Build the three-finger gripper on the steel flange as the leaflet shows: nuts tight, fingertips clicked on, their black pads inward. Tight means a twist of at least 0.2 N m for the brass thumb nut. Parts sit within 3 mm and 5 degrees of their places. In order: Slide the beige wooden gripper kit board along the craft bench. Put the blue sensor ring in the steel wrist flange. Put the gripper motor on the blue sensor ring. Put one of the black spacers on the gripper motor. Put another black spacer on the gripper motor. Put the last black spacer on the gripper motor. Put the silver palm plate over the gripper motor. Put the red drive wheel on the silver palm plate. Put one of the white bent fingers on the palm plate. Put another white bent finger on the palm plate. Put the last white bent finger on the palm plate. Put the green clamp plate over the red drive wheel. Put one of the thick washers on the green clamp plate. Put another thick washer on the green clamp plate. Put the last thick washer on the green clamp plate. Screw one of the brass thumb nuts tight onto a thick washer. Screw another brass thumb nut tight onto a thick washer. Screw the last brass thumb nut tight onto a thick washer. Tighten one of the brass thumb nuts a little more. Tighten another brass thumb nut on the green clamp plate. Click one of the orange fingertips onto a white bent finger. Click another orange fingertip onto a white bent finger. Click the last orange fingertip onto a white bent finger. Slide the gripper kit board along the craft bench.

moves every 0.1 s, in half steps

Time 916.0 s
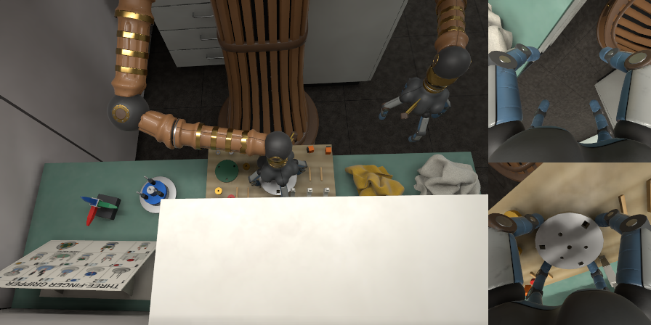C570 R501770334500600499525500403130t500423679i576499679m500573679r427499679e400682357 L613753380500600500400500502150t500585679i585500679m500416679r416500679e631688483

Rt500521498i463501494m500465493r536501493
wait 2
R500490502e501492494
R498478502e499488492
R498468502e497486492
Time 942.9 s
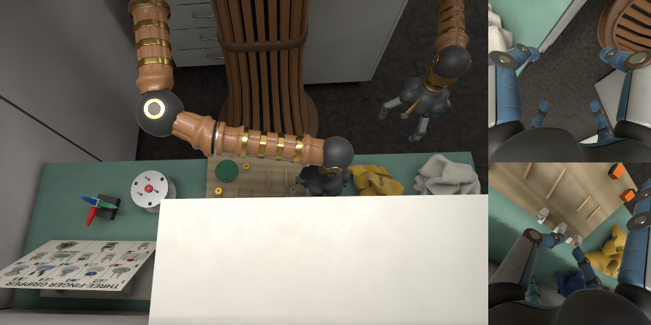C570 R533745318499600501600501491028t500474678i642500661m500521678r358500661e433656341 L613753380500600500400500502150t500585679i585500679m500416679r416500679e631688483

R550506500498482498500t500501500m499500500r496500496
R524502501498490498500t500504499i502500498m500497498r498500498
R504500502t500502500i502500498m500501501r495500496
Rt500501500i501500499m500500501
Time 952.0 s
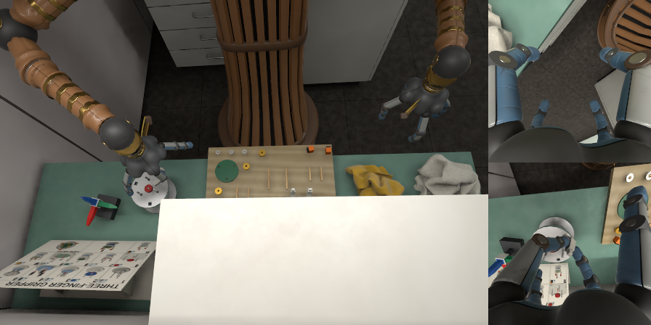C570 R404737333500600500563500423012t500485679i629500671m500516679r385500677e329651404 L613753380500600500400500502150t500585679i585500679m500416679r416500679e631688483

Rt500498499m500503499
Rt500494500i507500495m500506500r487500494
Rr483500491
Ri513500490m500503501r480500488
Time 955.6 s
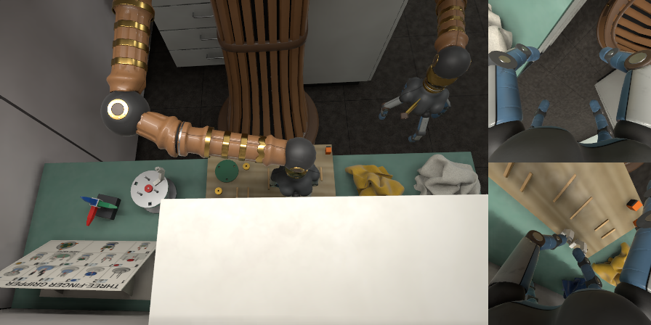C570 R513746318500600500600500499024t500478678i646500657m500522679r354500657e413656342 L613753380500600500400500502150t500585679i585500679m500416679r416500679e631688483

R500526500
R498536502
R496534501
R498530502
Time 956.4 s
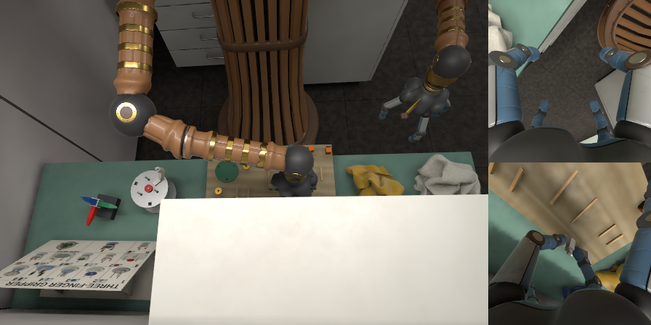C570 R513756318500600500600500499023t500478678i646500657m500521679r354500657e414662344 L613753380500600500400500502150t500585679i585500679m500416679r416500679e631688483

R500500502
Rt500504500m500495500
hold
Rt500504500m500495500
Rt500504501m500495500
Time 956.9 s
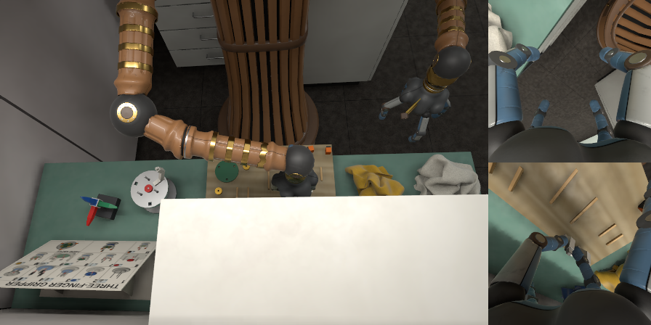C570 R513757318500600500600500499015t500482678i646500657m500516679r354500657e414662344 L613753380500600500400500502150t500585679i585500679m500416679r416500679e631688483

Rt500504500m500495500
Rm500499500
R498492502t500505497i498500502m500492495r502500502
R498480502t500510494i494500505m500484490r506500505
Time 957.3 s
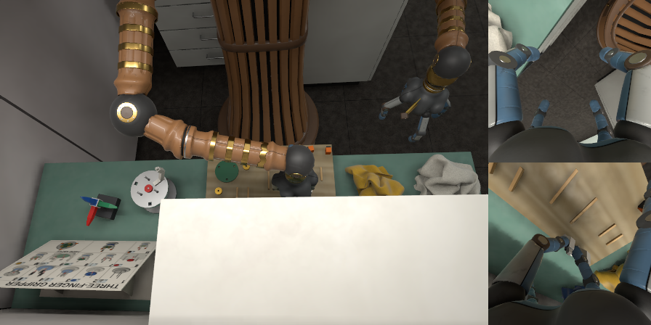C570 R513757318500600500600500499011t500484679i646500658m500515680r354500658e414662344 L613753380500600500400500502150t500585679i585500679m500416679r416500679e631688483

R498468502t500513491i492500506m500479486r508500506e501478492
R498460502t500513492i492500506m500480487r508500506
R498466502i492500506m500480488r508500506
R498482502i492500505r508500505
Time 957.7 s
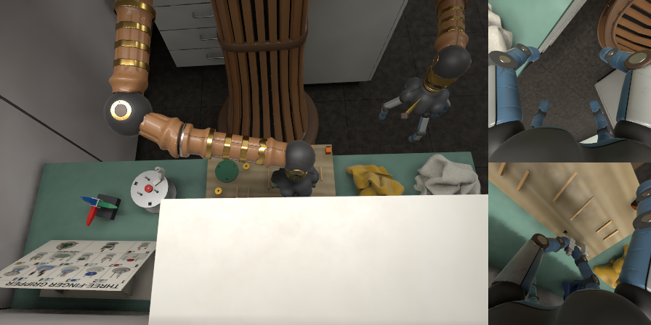C570 R513749318500600500600500499008t500485678i636500665m500513678r364500665e413657342 L613753380500600500400500502150t500585679i585500679m500416679r416500679e631688483

Ri492500505r508500505
Ri492500505r508500505
Ri492500505r508500504
R483492504500496500500i492500504r508500504
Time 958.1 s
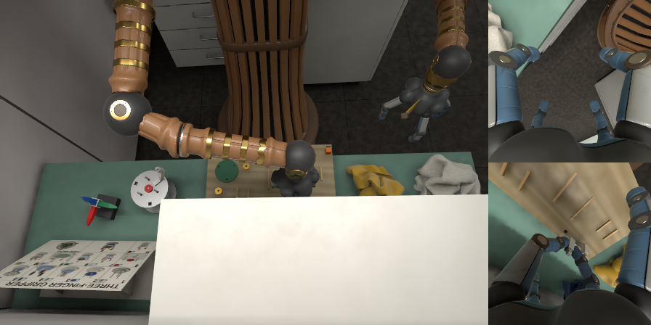C570 R513749318500600500600500499008t500485678i626500672m500513678r374500671e413657342 L613753380500600500400500502150t500585679i585500679m500416679r416500679e631688483

R459482507500488500500i492500504r507500504
R431474505500482500500i493500504
R412468507500480500500r504500503e422472508
R406464508502478500500i497500502r504500502e416464512
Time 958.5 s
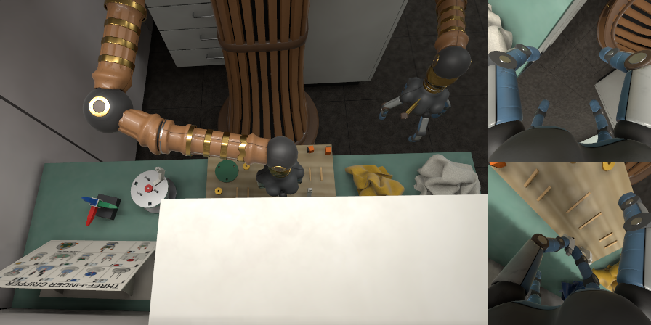C570 R500744319500600500599500511008t500485678i617500676m500513678r381500675e400653344 L613753380500600500400500502150t500585679i585500679m500416679r416500679e631688483

R404462508502476500500
R404462508502476500500
R404462510502476502500
R404462510502476502500e422460528
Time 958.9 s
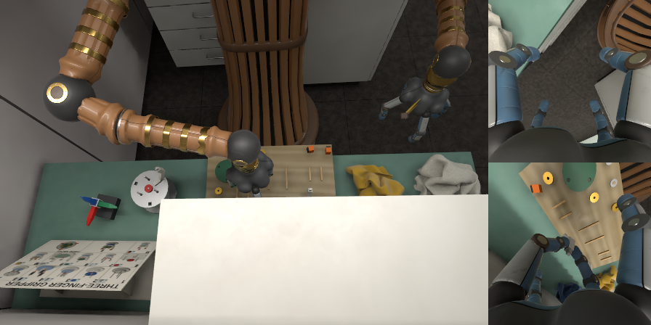C570 R479735320500600500596500529008t500485678i616500677m500513678r384500677e380647350 L613753380500600500400500502150t500585679i585500679m500416679r416500679e631688483

R406464508502478500500e423458533
R404464508502478500500e425462539
R402464508502476502500e426464543
R402468508500476502500e428464547
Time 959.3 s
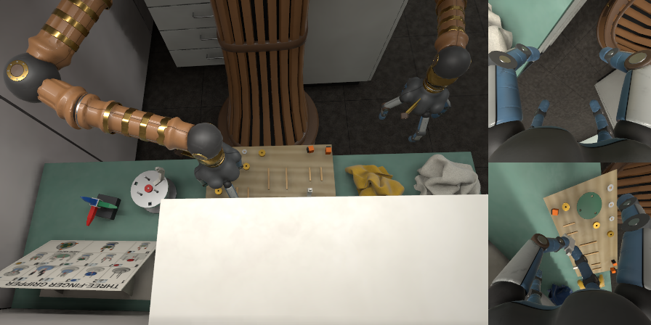C570 R458728322500600500589500546008t500485678i616500677m500513678r384500677e362638359 L613753380500600500400500502150t500585679i585500679m500416679r416500679e631688483

R402472508500476500500e431466552
R400478510502476500500e430468558
R400482510502478500500
R398488509502478500500
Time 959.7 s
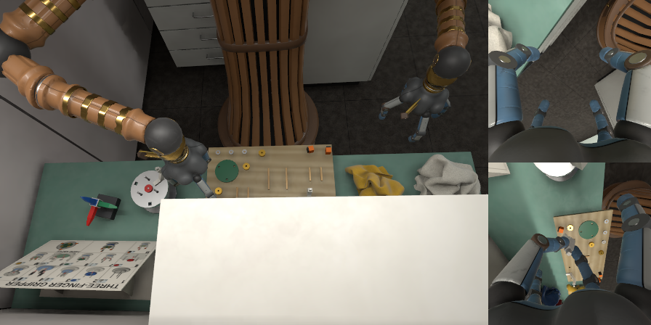C570 R436723324500600500579500562008t500485678i616500677m500513678r384500677e346631372 L613753380500600500400500502150t500585679i585500679m500416679r416500679e631688483

R398492509500476500500
R398496509500476502500e450478564
R398498509500478502500e454474565
R398502509500480502500e458480565
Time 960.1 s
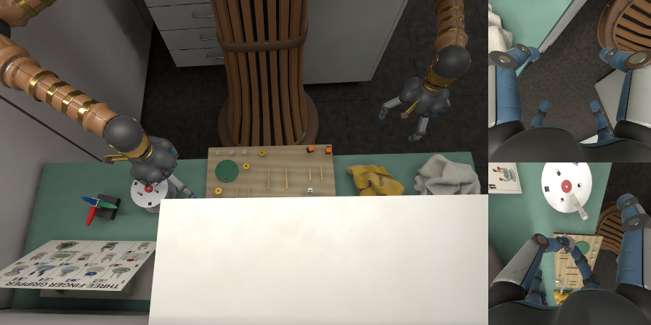C570 R414722325500600500566500575008t500485678i616500677m500513678r384500677e334626388 L613752380500600500400500502150t500585679i585500679m500416679r416500679e631687483

R398504509502480502500e462488564
R400508510502478500500e466488562
R402514508500476500500e470494561
R404522508500476502500e475500555
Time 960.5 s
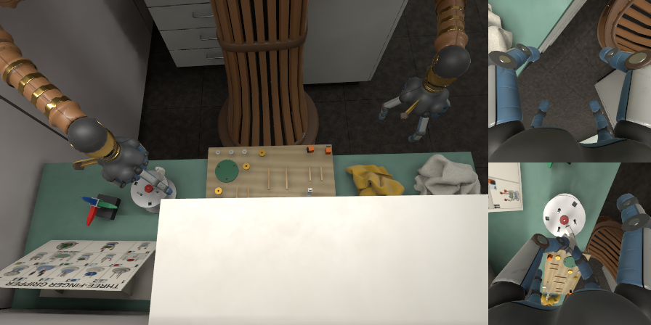C570 R391724327500600501552499585008t500485678i616500677m500513678r384500677e326624402 L613752380500600500400500502150t500585679i585500679m500416679r416500679e631688483

R410528509500476502500e480502548
R424530509500480500500e485506538
R445526507500486500500e491506525
R469518504500492502500
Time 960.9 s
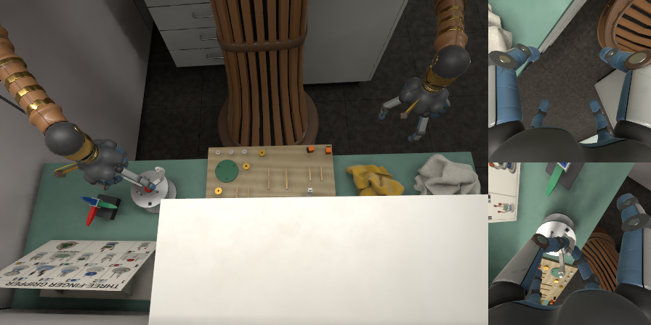C570 R375731328500600501538499592008t500485678i616500677m500513678r384500677e322625411 L613752380500600500400500502150t500585679i585500679m500416679r416500679e631688483

R488508502
hold
hold
hold
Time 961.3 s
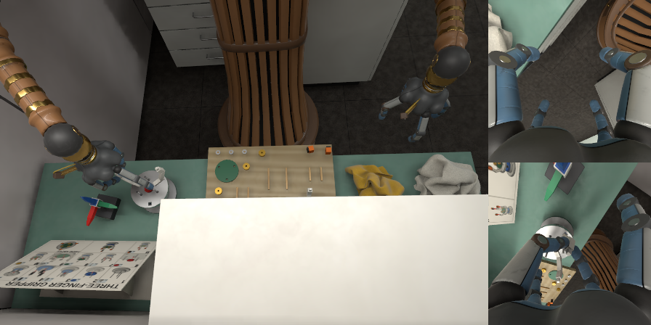C570 R373732328499600501537499593008t500485678i616500677m500513678r384500677e322625411 L613752380500600500400500502150t500585679i585500679m500416679r416500679e631688483

hold
R502498502
R504498500
hold
hold
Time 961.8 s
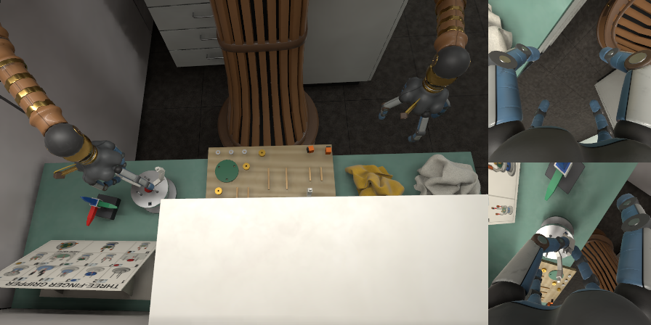C570 R373732328499600501537499593008t500485678i616500677m500513678r384500677e323625411 L613752380500600500400500502150t500585679i585500679m500416679r416500679e631688483

hold
R501504506498500498500
R501508508
R501508506
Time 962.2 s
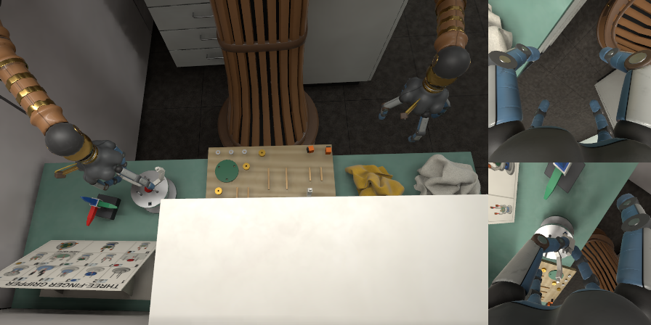C570 R373733329500600500537500593008t500485678i616500677m500513678r384500677e322626412 L613753380500600500400500502150t500585679i585500679m500416679r416500679e631688483

R500508504
R500508502
R500508502
R502510502
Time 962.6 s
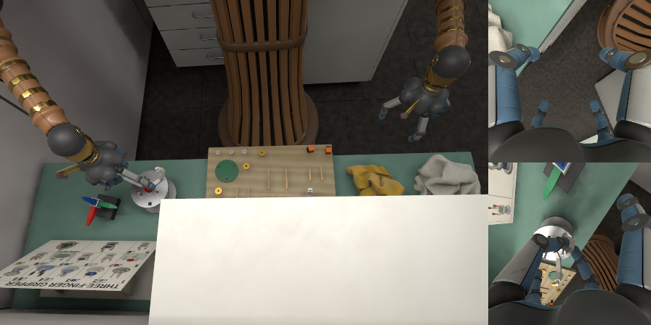C570 R373735329500600500537500593008t500485678i616500677m500513678r384500677e322628412 L613752380500600500400500502150t500585679i585500679m500416679r416500679e631688483

R502514502
hold
hold
hold
hold
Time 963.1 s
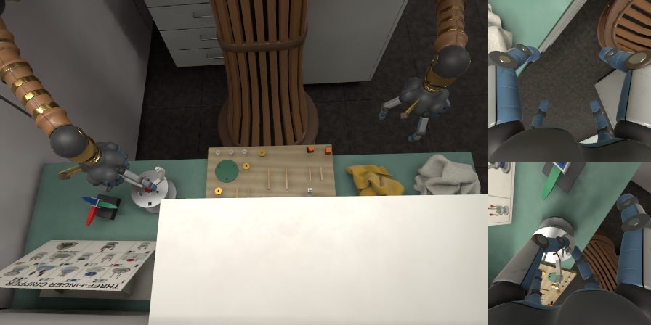C570 R373737329500600500537500593008t500485678i616500677m500513678r384500677e322629412 L613752380500600500400500502150t500585679i585500679m500416679r416500679e631688483

R500500502t500507496m500490494
Rt500499500m500499500
Rm500501500
Rt500499500m500502500
Rt500498500m500502500
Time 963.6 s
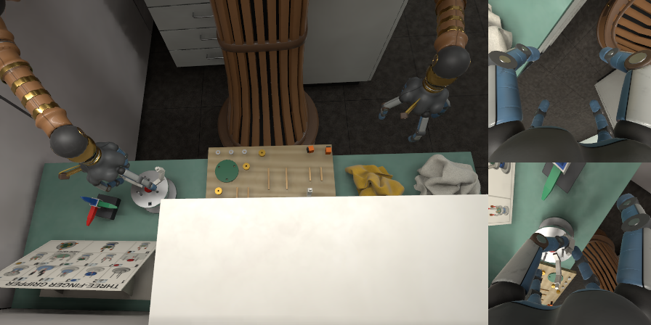C570 R373737329500600500537500593012t500483678i616500677m500515679r384500677e322629412 L613752380500600500400500502150t500585679i585500679m500416679r416500679e631688483

Rt500497500m500502500
Rt500494500i512500493m500506500r487500494
Rt500497500i519500489m500506500r483500491
Rt500498500i520500488r483500490
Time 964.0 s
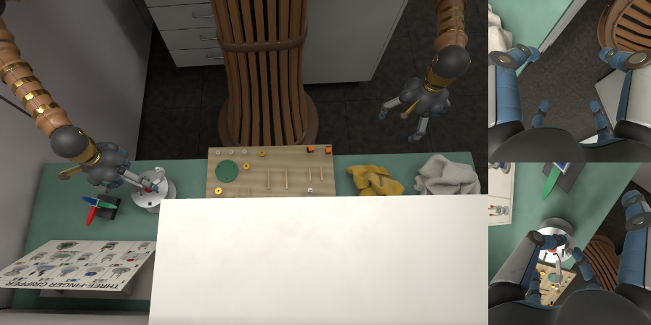C570 R373737329500600500537500593022t500478678i626500672m500520678r374500672e322629412 L613752380500600500400500502150t500585679i585500679m500416679r416500679e631688483

Ri517500488r484500489
R502484502i512500491r487500490
R502458502r491500493
R506444503498502500500i504500496r496500496
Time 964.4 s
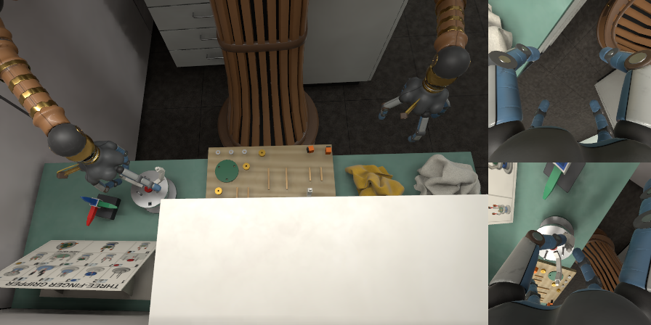C570 R374733329500600500537500593024t500478678i644500659m500522679r358500661e322627413 L613752380500600500400500502150t500585679i585500679m500416679r416500679e631688483

R518442500500508500500r495500496
R544452500500514500500e507472477
R575470495500520500500r497500497e516490456
R596486494500522500500e524502438
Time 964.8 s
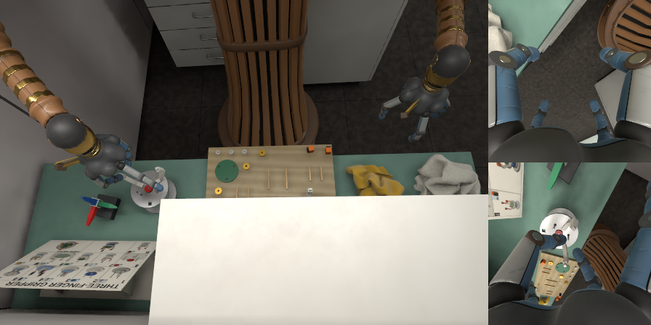C570 R383723328500600499547501589024t500478678i645500657m500522679r354500658e323622409 L613752381500600500400500502150t500585679i585500679m500416679r416500679e631688483

R603494495500520500500
R603496495500518498500
R603498495500518498500
R603498497500520500500e544514423
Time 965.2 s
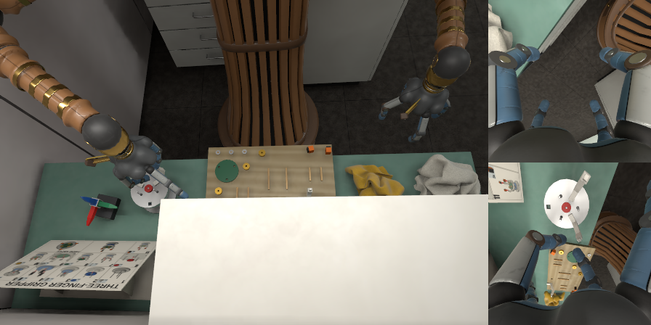C570 R406722327500600500560500580024t500478678i646500657m500522679r354500657e330626394 L613753380500600500400500502150t500585679i585500679m500416679r416500679e631688483

R603498497500522500500e546514425
R603498495500522498500e552518426
R603500495500522498500
R603498495500522498500
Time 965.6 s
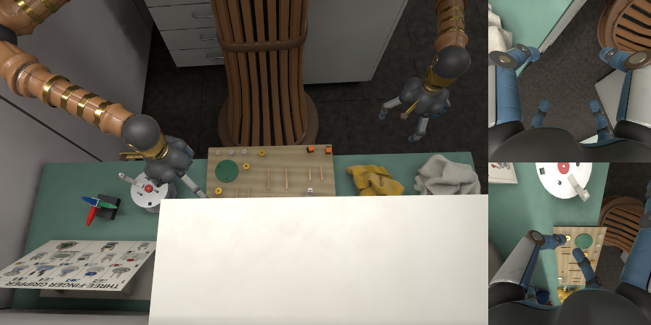C570 R429722325500600500573500569024t500478678i646500657m500522679r354500657e341629377 L613753380500600500400500502150t500585679i585500679m500416679r416500679e631688483

R601498495500520500500
R601500497500520500500e571516430
R603502497498522498500e575516435
R601504495498522498500e576522441
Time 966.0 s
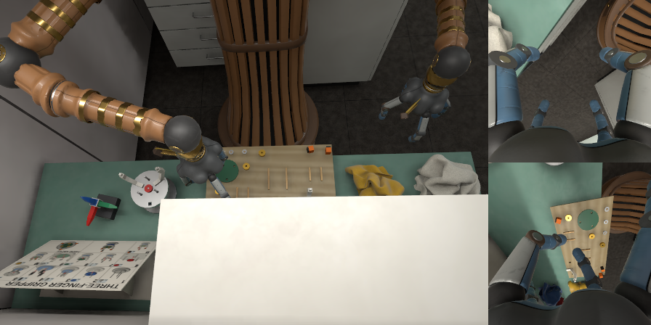C570 R452723324500600500583500555024t500478678i646500657m500522679r354500657e357633362 L613753380500600500400500502150t500585679i585500679m500416679r416500679e631688483

R599510494500522498500e582526444
R599516496500522498500
R599520496498522500500
R597526496498522500500
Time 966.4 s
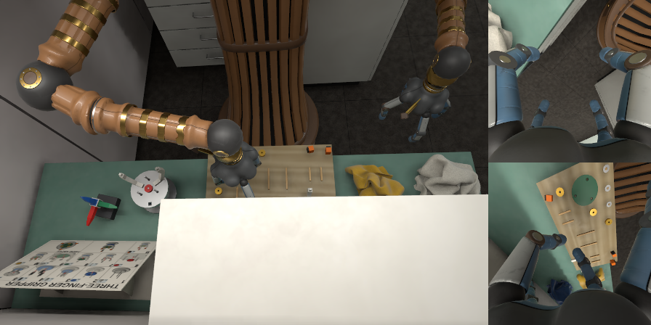C570 R475726322500600500592500540024t500478678i646500657m500522679r354500657e376639350 L613753380500600500400500502150t500585679i585500679m500416679r416500679e631688483

R595530496498522498500e587530465
R595532496498522498500e589526469
R593532496498520498500e594530474
R593534496498520498500e593532479
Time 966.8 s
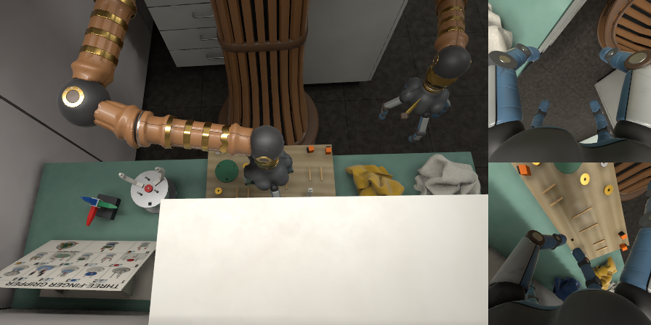C570 R497734321500600500597500524024t500478678i646500657m500522679r354500657e396646343 L613753380500600500400500502150t500585679i585500679m500416679r416500679e631688483

R593534496498522498500e593534485
R593534496498522498500e594530490
R589532495498520500500e594526494
R579528496498518500500e583522498
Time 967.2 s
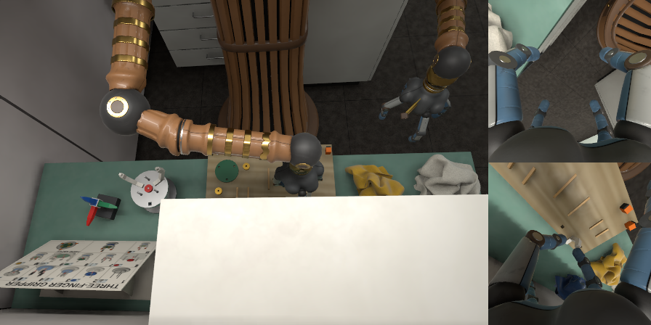C570 R515741319500600501600500509024t500478678i646500657m500522679r354500657e418652340 L613753380500600500400500502150t500585679i585500679m500416679r416500679e631688483

R561520498496514498500e563516500
R536512499496508498500
R512504501498504498500
hold
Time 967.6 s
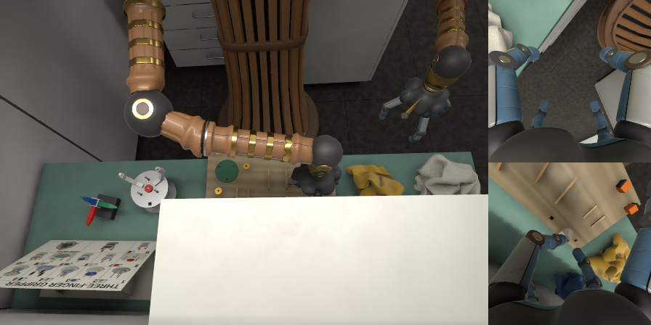C570 R527745319500600500600500499024t500478678i646500657m500522679r354500657e427654340 L613753380500600500400500502150t500585679i585500679m500416679r416500679e631688483

hold
hold
hold
hold
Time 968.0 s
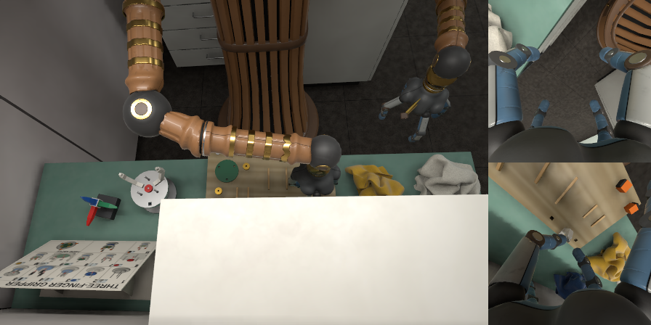C570 R527745318500600500600500499024t500478678i646500657m500522679r354500657e426655340 L613753380500600500400500502150t500585679i585500679m500416679r416500679e631688483

R496498501
hold
hold
hold
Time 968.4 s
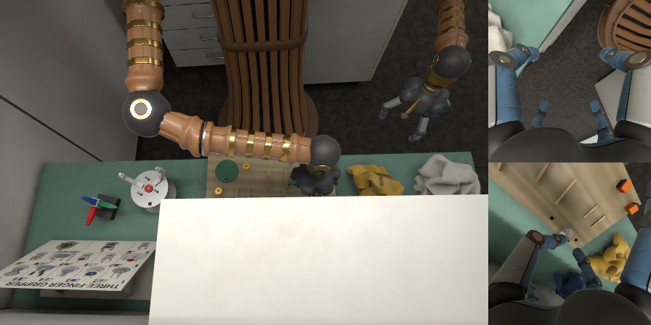C570 R527745318500600500600500499024t500478678i646500657m500522679r354500657e426655340 L613753380500600500400500502150t500585679i585500679m500416679r416500679e631688483

R498512502
R498526500
R496532500
R496530501
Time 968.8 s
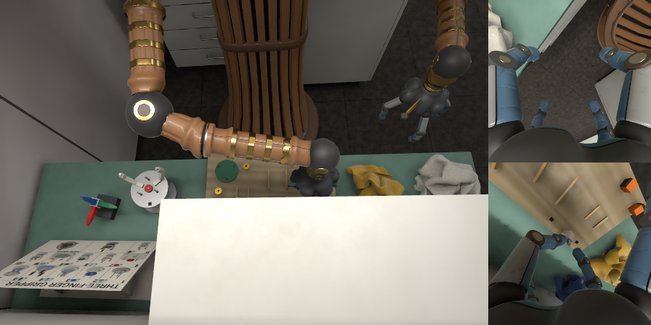C570 R527749318500600500600500499024t500478678i646500657m500522679r354500657e427657341 L613753380500600500400500502150t500585679i585500679m500416679r416500679e631688483

R498526504
R500522502
R498518502500500500500
R498516502e510502501
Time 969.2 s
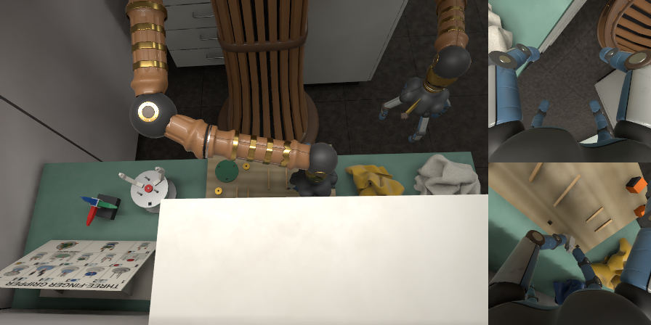C570 R527755318500600500600500499024t500478678i646500657m500522679r354500657e428660342 L613753380500600500400500502150t500585679i585500679m500416679r416500679e631688483

hold
hold
hold
Rt500504500m500495500
hold
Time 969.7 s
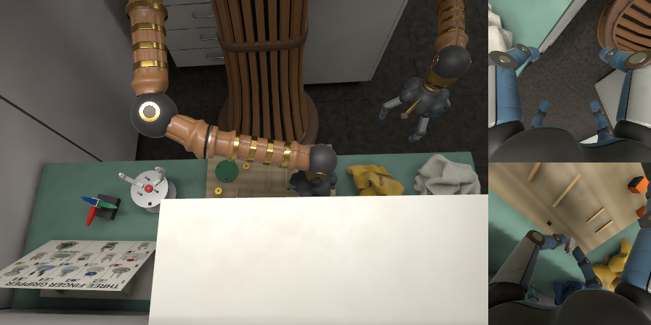C570 R527756318500600500600500499023t500479678i646500657m500521679r354500657e428660342 L613753380500600500400500502150t500585679i585500679m500416679r416500679e631688483

Rt500504500m500495500
Rt500504500m500495500
Rt500504500m500495500
Rt500504501m500494500
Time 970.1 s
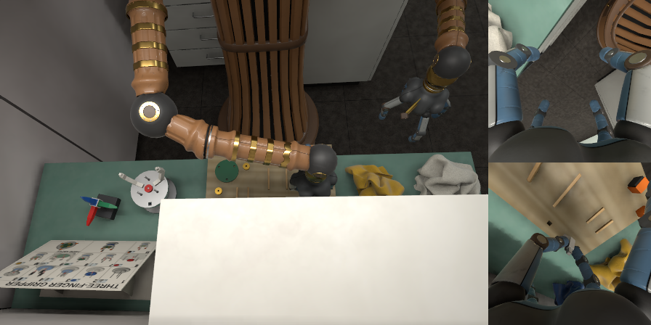C570 R527756318500600500600500499012t500484679i646500657m500515680r354500657e428660342 L613753380500600500400500502150t500585679i585500679m500416679r416500679e631688483

Rt500502499m500495498r501500501
Rt500507495i498500502m500488492r505500504
Rt500512492i495500504m500481487r507500506
Rt500514491i492500506m500480487r508500506
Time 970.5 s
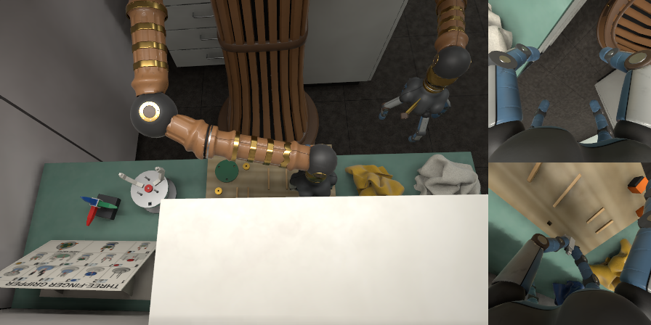C570 R527756318500600500600500499009t500485678i644500659m500513678r358500661e428660342 L613753380500600500400500502150t500585679i585500679m500416679r416500679e631688483

R498492504i492500506r508500506
R498480504i492500506r508500506
R498468502i492500505r508500505
R500460502i492500505r508500505
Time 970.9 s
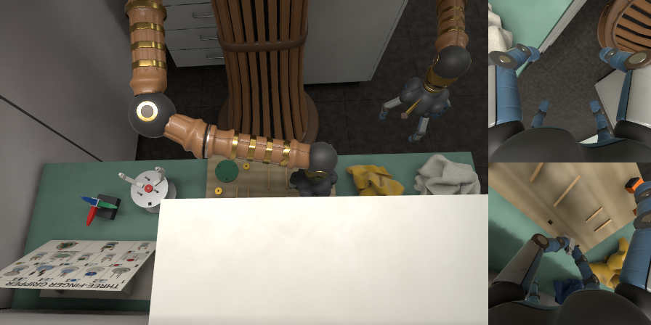C570 R527753318500600500600500499008t500485678i633500666m500513678r368500668e427659342 L613753380500600500400500502150t500585679i585500679m500416679r416500679e631688483

R500464502i493500504r508500505
R498482502i495500503r508500505
Ri495500503r509500505
Ri496500503r508500504
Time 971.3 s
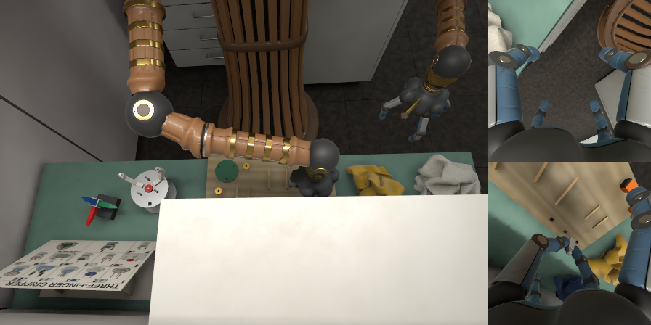C570 R527749318500600500600500499008t500485678i626500671m500513678r378500674e427657341 L613753380500600500400500502150t500585679i585500679m500416679r416500679e631688483

hold
R499482510500508500500i495500503r504500502
R499454522500522500500i494500503e495484495
R492428531500538500500i494500503e485474492
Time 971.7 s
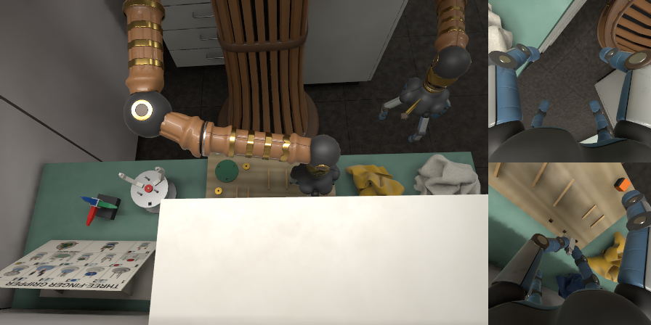C570 R527744320500600500600500491008t500485678i621500674m500513678r384500677e426655341 L613753380500600500400500502150t500585679i585500679m500416679r416500679e631688483

R485410536500552500500i495500503e475472493
R465412534500562500500e460480497
R438424526502568500500e439486502
R413446515502568500500e420492508
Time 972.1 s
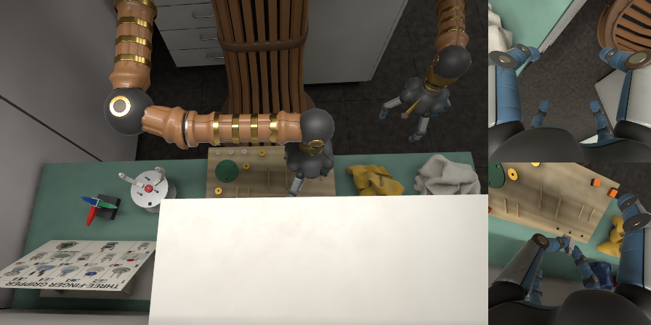C570 R522728326500600499589499454008t500485678i616500677m500513678r385500677e415650340 L613753380500600500400500502150t500585679i585500679m500416679r416500679e631688483

R399470503502562500500
R392488496502558500500
R390496492502554500500e407514531
R390498490502552502500e409510535
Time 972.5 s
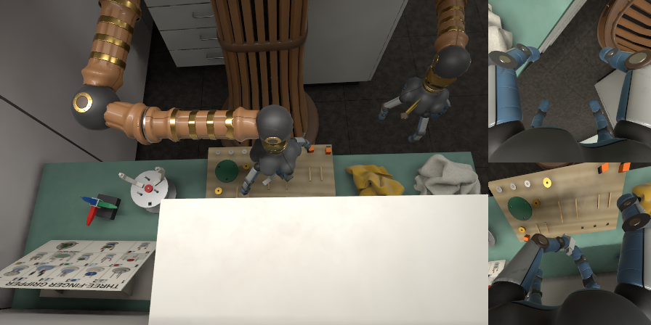C570 R497722326501600499554499416008t500485678i616500677m500513678r385500677e393653346 L613753380500600500400500502150t500585679i585500679m500416679r416500679e631688483

R390498490502552502500e412512539
R392500490502552500500e414512546
R390500490500552500500e417512550
R390500490500552502500e421510553
